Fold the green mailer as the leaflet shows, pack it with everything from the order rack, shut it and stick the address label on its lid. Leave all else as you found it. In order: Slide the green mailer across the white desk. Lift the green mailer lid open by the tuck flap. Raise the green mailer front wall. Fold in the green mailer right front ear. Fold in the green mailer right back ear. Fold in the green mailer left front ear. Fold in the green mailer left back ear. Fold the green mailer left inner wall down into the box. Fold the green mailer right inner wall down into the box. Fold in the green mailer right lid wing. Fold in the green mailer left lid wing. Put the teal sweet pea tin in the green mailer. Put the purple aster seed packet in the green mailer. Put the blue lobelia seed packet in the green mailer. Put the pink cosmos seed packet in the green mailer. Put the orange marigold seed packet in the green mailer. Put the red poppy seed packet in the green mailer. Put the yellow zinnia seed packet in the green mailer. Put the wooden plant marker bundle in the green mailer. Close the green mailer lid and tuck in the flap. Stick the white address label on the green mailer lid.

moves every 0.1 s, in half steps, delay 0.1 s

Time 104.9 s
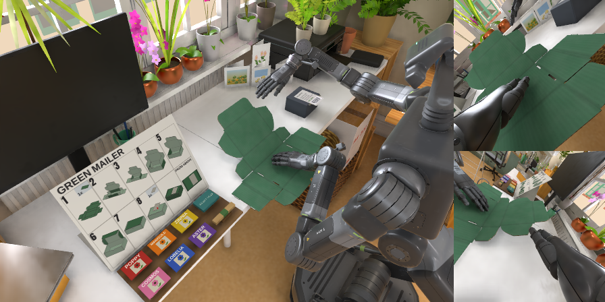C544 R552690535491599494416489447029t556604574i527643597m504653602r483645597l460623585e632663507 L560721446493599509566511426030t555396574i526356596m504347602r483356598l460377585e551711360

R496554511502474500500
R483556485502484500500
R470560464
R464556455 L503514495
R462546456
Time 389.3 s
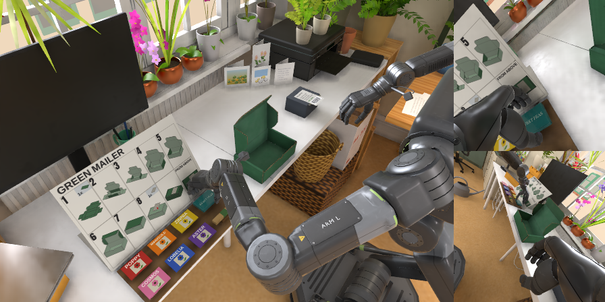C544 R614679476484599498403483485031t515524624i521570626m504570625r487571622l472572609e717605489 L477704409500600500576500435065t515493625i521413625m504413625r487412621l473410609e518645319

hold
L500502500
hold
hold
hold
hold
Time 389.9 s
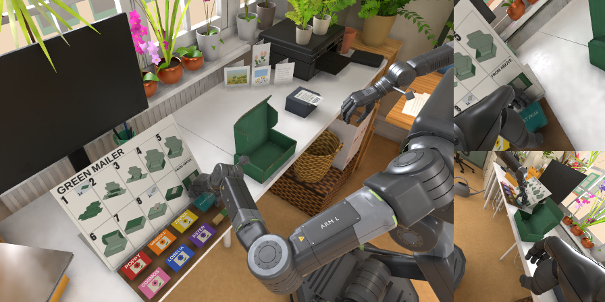C544 R615679476484599498403484485031t515524624i521570626m504570625r487571622l472572609e717605489 L477707409500600500576500435066t515493625i521413625m504413625r487412621l473410609e518645319

L500498498
hold
hold
L500500498
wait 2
L502500500t500496500i500505500m500504500r500505500l500503500
L504500497m500505500l500504500
Lt500496500i500505500m500505500r500505500l500504500
Lt500496500i500505500m500505500r500505500l500504500
Lt500496500i500505500m500505500r500505500l500505500
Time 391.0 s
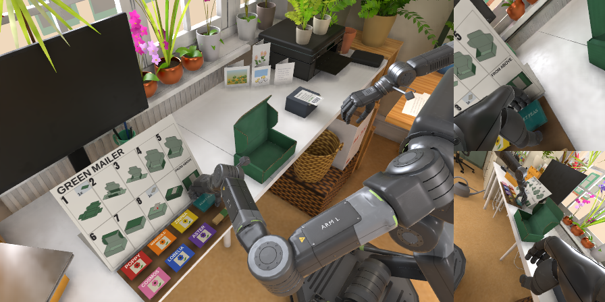C544 R615679476484599498403484485031t515524624i521570626m504570625r487571622l472572609e717605489 L477707409500600500576500435056t515489625i521418625m504418625r487417621l473415609e519645318

Lt500496500i500505500m500505500r500505500l500504500
Lt500496500i500505500m500505500r500505500l500504500
L500488500t500500499i500500501m500501500r500505500l500505500
L500470502t500494500i500502500r500502500l500505500
L505446503t500487498i500504499m500501499
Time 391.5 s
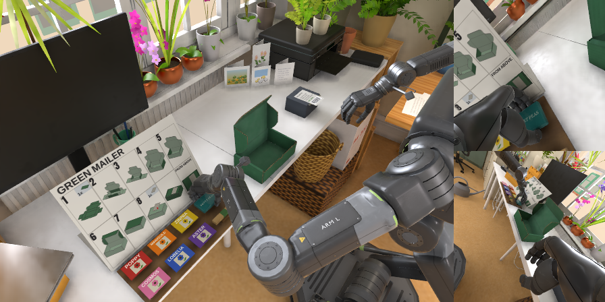C544 R614679476484599498403484485031t515524624i521570626m504570625r487571622l472572609e717605489 L477707408500600500576500435050t515488625i521423626m504423625r487424621l473422609e519645318

L517430507t500484498i500507498m500503499r501502500
L539428514t500486498m500504499e491474495
L568440521t500486498i500510499m500506499l500502500
L589456526r500504499
L605474523
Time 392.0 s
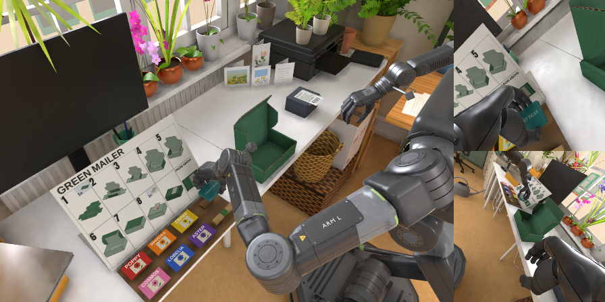C544 R614679476484599498403484485031t515524624i521570626m504570625r487571622l472572609e717605489 L484693411500600500576501435048t516485624i521423625m504423625r488423622l473426609e517641317

L609484522i499508499
L611490520500502498500
L605492523
L601496532500504498500
L591498550e498534571
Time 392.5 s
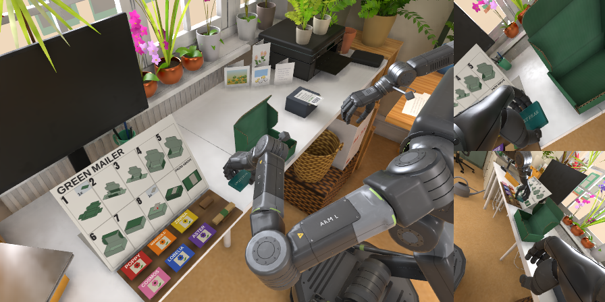C544 R615679476484599498403484485031t515524624i521570626m504570625r487571622l472572609e717605489 L511688417500600500575500434048t516486624i521424625m504424625r487424621l473427609e518647324

L580498568
L570496582
L563498587
L561500589
L559502589e523520612
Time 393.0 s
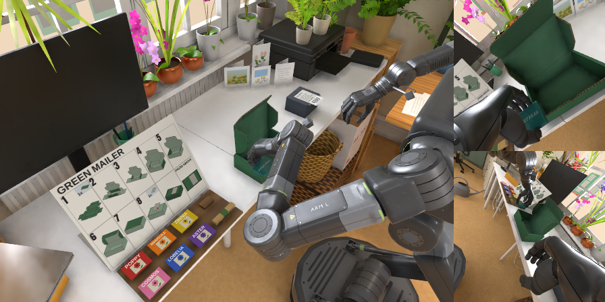C544 R615679477484599498403484485031t515524624i521570626m504570625r487571622l472572609e717605489 L529688434501600500575500433048t516486624i521424625m504424625r487424621l473427609e519655348

L556504592
L546508596t499485498i500508499
L535516600
L523522600
R497498496 L510540584e533504565
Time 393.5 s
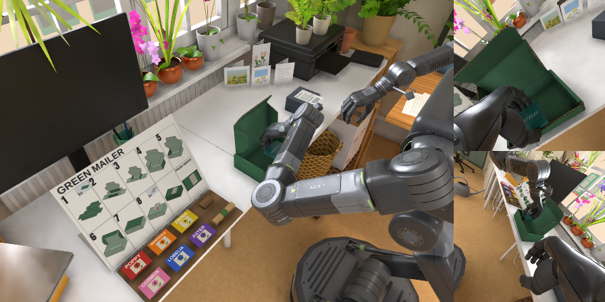C544 R615680477484599498403484485031t515524624i521570626m504570625r487571622l472572609e717605489 L540690455501600500575499433048t516486624i521424625m504424625r487424621l473427609e525658368

L497564555
L490576528
L491574508
L498560500
L498548498
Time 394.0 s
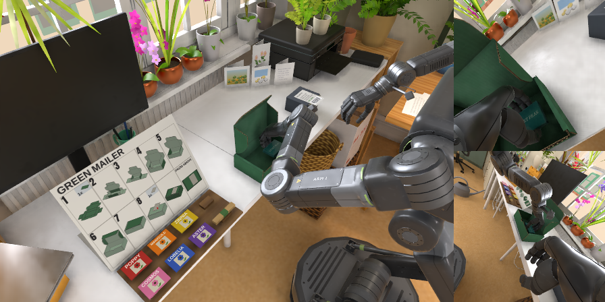C544 R614680476484599497403484485031t515524624i521570626m504570625r487571622l472572609e717606489 L541705468501600500574499433047t516486624i521424625m504424625r487424621l473427609e533662376

L500534498
hold
L500504498
hold
hold
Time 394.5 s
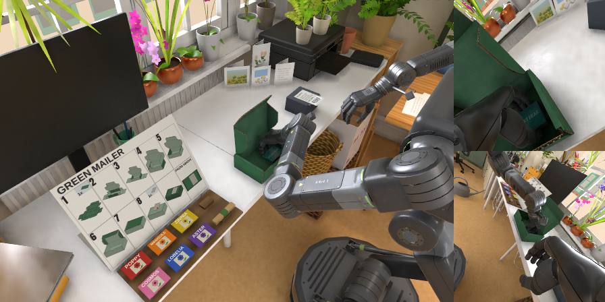C544 R615679476484599498403484485031t515524624i521570626m504570625r487571622l472572609e717606489 L541711468500600500574500433047t516486624i521424625m504424625r487424621l473427609e534664376

Lt499492500i500504500m500502500r500501500
Lt500499500i500500501m500501500r500501500
Lt500501500i500499500m500499500r500499500l500499500
Lt500501500i500498500m500498500r500498500l500498500
Lt500501500i500497500m500497500r500497500l500497500
Lt500502500i500496500m500497500r500497500l500496500
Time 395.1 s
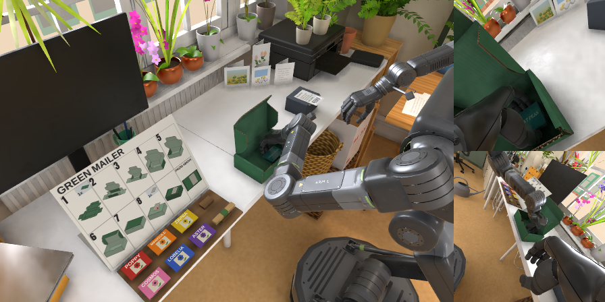C544 R615680476484599497403483485031t515524624i521570626m504570625r487571622l472572609e717606489 L541711468500600501574500433051t516489625i520424625m504422625r487423621l473426609e534664376

Lt500503500i500494500m500496500r500496500l500496500
Li500493500
Lt500501500i500494500
Lt500499500i500495500m500498500
L498500498t500501500i501492500m500494500r500496500l500493500
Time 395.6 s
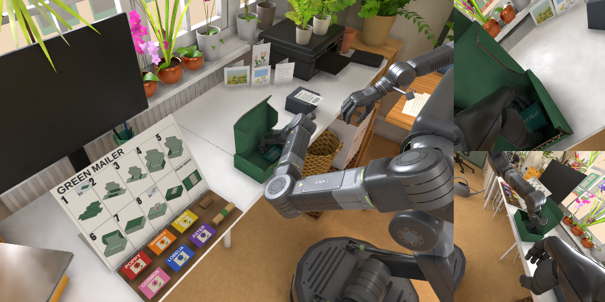C544 R615679476484599497403483485031t515524624i521570626m504570625r487571622l472572609e717606489 L541711468500600500574500433059t515492625i520418625m504419625r487418621l472421609e534664376

L498496498i501492500m500494500l500491500e494494503
L500486498t500501500m500494500
L500468498i500500499
L503446495i500504500m500501500
L505424493
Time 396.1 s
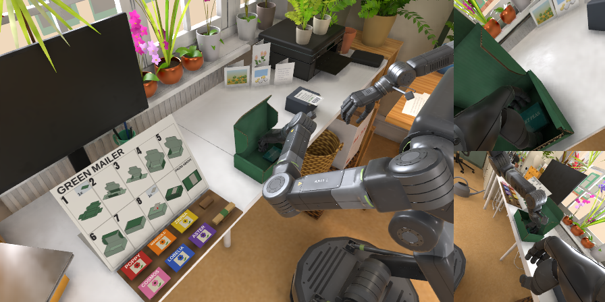C544 R614680477484599497403484485031t515524624i521570626m504570625r487571622l472572609e717606489 L541708468500600500574500433066t515492625i521411625m504412625r487415621l472412609e532662376

L508418474r500499500l500499500
L507426446e469480475
L498446417r500499500
L481464400
L464480394
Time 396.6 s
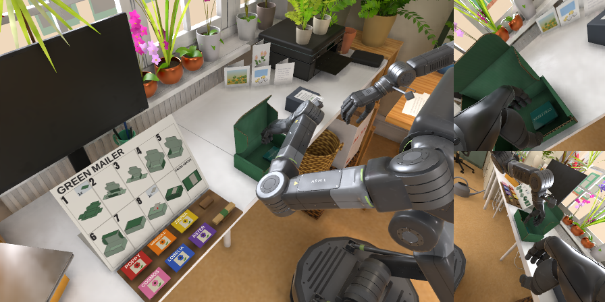C544 R615680477484599497403483485031t515524624i521570626m504570625r487571622l472572609e717606489 L542692459500600501574500433064t515492625i521414625m504414625r487414621l472411609e527659372

L448490395e464486394
L439496399498498500500
L433496404
L432498406
L428500410500498500500e485462385
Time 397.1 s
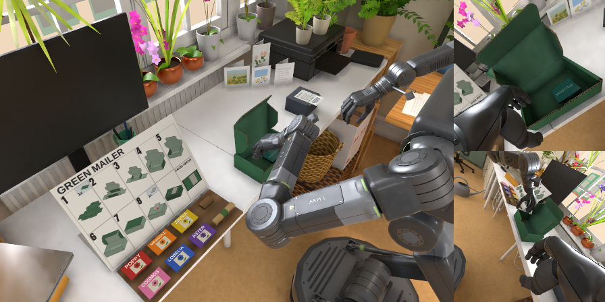C544 R614679476484599497403483485031t515524624i521570626m504570625r487571622l472572609e717606489 L529689433500600500575500434064t515492625i521414625m504414625r487414621l472411609e519654342

L424502409
L424500411
L425502413
L421502416
L420506418
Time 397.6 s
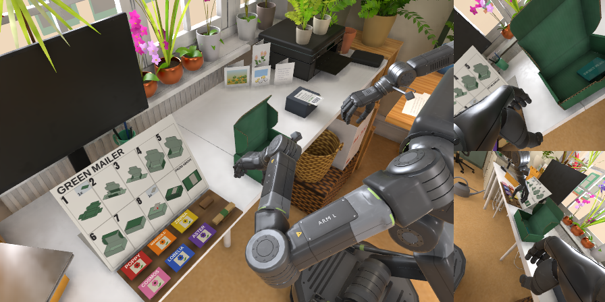C544 R614679476484599498403484485031t515524624i521570626m504570625r487571622l472572609e717606489 L512690412500600500575500434064t515492625i521414625m504414625r487414621l472411609e519643315

L416508421
L416514423
L417514425
L419516424
L420516422
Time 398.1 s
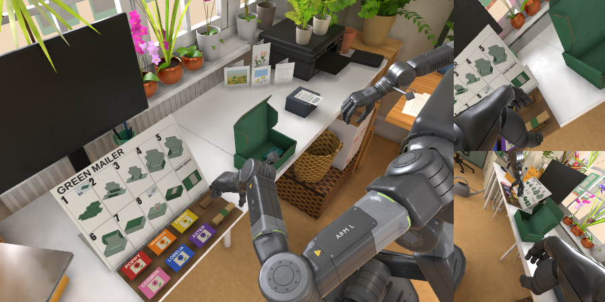C544 R614679476484599498403484485031t515524624i521570626m504570625r487571622l472572609e717606489 L492693394500600500575500434064t515492625i521414625m504414625r487414621l472411609e523631299

L427526425
L430534431
L444546446
L466552469
L486552486e497510507
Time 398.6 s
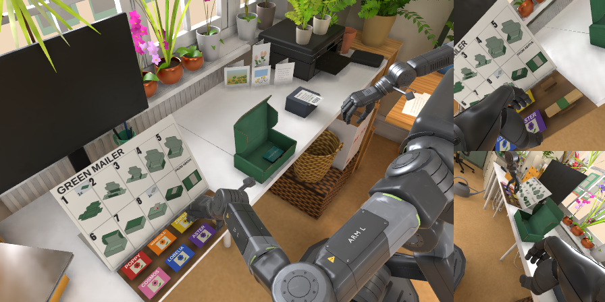C544 R614679476484599498403484485031t515524624i521570626m504570625r487571622l472572609e717606489 L477700378500600500575500434064t515492625i521414625m504414625r487414621l472411609e526627294

L497546496
L500530498
L502516500
hold
hold
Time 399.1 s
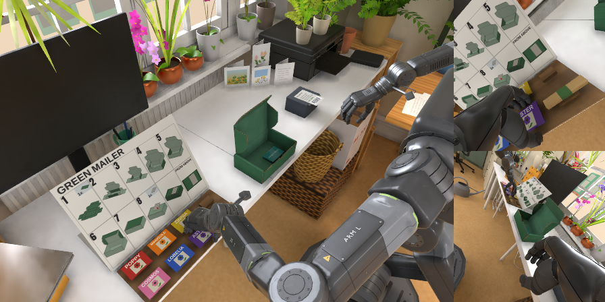C544 R614679476484599498403484485031t515524624i521570626m504570625r487571622l472572609e717606489 L476709376500600500576500434064t515492625i521414625m504414625r487414621l472411609e525629295

hold
L498498500t500496500i500505500m500505500r501505500l500504500
L498496498
Lt500496500i500505500m500505500r500505500l500503500
Lt499496500i500505500m500505500r500505500l500504500
Lt499496500i500505500m500505500r500505500
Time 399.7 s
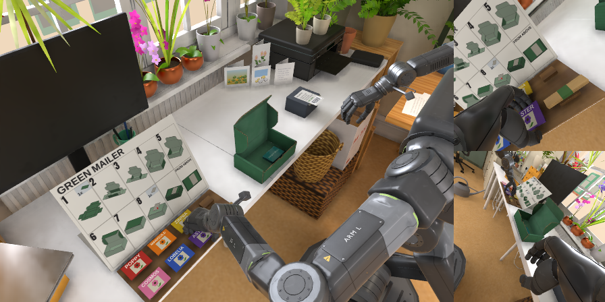C544 R614679476484599498403484485031t515524624i521570626m504570625r487571622l472572609e717606489 L475708376500600500576500435054t516488625i521419625m504419625r488419621l472416610e525629295

Lt500496500i500505500m500505500r500505500l500503500
Lt500501500i500505500m500505500r500505500l500503500
Lt500498500i500501500m501500500r500505500l500505500
Lt500491499i500502500m501500500r500501500l500506500
L500488502500498498500t501484498i500504499m500500499
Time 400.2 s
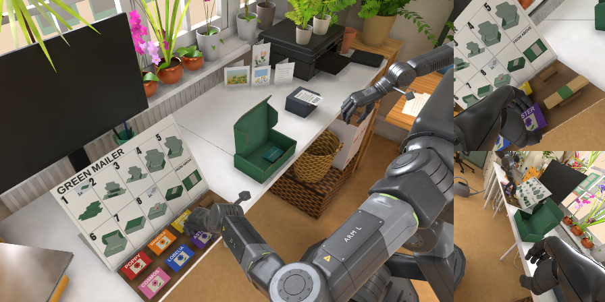C544 R614679476484599498403484485031t515524624i521570626m504570625r487571622l472572609e717606489 L476708376500600500576500434049t515487625i521424626m504424625r488425622l472424610e525629295

L500466502t500483498i500506499m500503499r500501500
L503444508t500484498i499509499m500506499l500501500
L512430514t500486498l500502500
L530428532
L549438553m500505499
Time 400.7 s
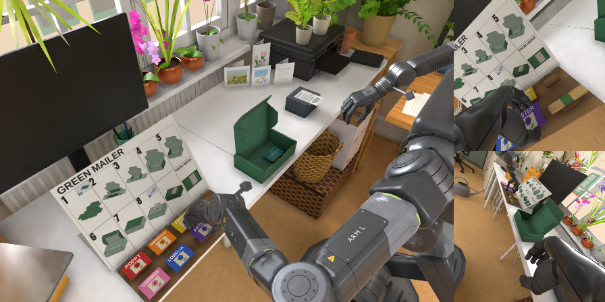C544 R614679476484599498403484485031t515524624i521570626m504570625r487571622l472572609e717606489 L477698378501600500576500435046t516485624i521424626m504424625r487424622l472427610e526626294

L566456570
L574470579
L578478580500502500500t499485498
L580486580
L582490580
